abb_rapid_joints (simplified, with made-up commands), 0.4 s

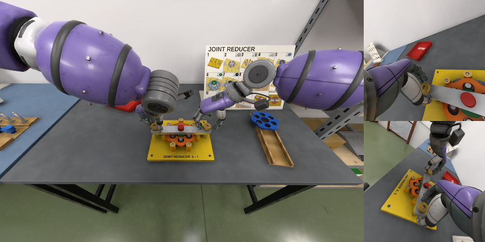R joints 127 50 -102 105 113 -51 -36, 489 -97 82, 0 -1 -100, 15 99 -1, 41, tips 14 19 124, 24 75 125, 7 75 125, -10 40 66. L joints 145 24 -121 118 73 -86 134, 490 100 83, 0 0 -100, -76 -65 0, 40, tips 14 -20 124, 24 -74 125, 7 -74 125, -10 -41 66. Torso joints 382. Base. Head 0 45. Camera 182 0 414, 71 0 -71, 0 -100 0
T_ROB_R: MoveAbsJ [126.9,50.1,-102.2,104.5,113.1,-50.9,-35.9], v10, fine, tool0;
T_ROB_R: g_MoveTo 40.9;
T_ROB_R: Set_thumb [14.3,18.8,123.9];
T_ROB_R: Set_index [24.0,74.7,125.0];
T_ROB_R: Set_middle [6.5,74.8,125.0];
T_ROB_R: Set_ring [-9.8,40.2,65.7];
T_ROB_L: MoveAbsJ [145.3,23.8,-121.4,117.9,73.2,-86.3,133.7], v10, fine, tool0;
T_ROB_L: g_MoveTo 39.6;
T_ROB_L: Set_thumb [14.4,-19.6,124.1];
T_ROB_L: Set_index [23.8,-74.3,125.4];
T_ROB_L: Set_middle [6.7,-74.2,125.1];
T_ROB_L: Set_ring [-9.7,-40.5,65.8];
Set_torso [382.5];
Set_base [0.0,0.0,0.0];
Set_head [0.0,45.0];

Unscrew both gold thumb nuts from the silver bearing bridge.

T_ROB_R: MoveAbsJ [135.9,52.3,-112.3,120.0,76.1,-43.5,29.4], v200, fine, tool0;
T_ROB_R: g_MoveTo 40.4;
T_ROB_R: Set_thumb [13.9,18.1,123.9];
T_ROB_R: Set_middle [6.2,74.9,125.0];
T_ROB_R: Set_ring [-9.8,40.2,65.8];
T_ROB_L: MoveAbsJ [146.0,37.2,-122.8,126.7,57.3,-68.4,103.4], v150, fine, tool0;
T_ROB_L: g_MoveTo 39.7;
T_ROB_L: Set_thumb [14.5,-19.5,124.2];
T_ROB_L: Set_index [23.8,-74.1,125.3];
T_ROB_L: Set_ring [-10.2,-39.9,65.1];
Set_torso [381.4];
Set_base [0.0,-0.1,0.0];
Set_head [0.1,44.9];
